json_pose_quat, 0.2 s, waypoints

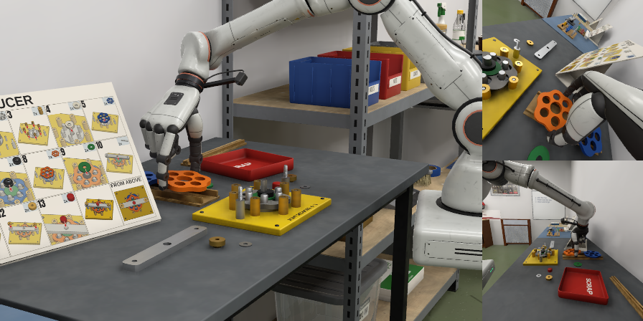R 696 72 52, -1 0 -100, 28 96 0, 70, tips 22 4 177, 22 126 178, 9 64 89, -14 61 79, -31 60 72. Base. Camera 159 1693 501, 23 -94 -24, -97 -24 0
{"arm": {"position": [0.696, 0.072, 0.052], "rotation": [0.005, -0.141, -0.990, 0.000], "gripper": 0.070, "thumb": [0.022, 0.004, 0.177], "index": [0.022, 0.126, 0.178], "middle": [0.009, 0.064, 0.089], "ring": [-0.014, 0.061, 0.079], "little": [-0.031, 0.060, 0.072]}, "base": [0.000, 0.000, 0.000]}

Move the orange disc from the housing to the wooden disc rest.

{"arm": {"position": [0.696, 0.072, 0.042], "gripper": 0.055, "thumb": [0.022, 0.029, 0.176], "index": [0.023, 0.099, 0.177]}, "base": [0.000, -0.001, 0.000]}
